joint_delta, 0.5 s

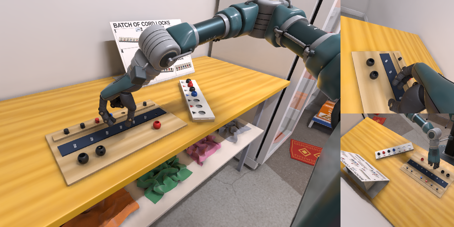R joints 108 32 -107 113 -108 52 -126, 512 44 79, 0 -1 -100, 80 59 0, 29, tips 15 25 124, 24 69 125, 6 69 125, -10 40 66, -22 39 60. Torso joints 530. Base. Camera 138 249 367, 57 -62 -53, -71 -70 4

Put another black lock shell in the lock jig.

R458416502430541423364501t500500500i500500500m500500500r500500500l500501500 B500500500
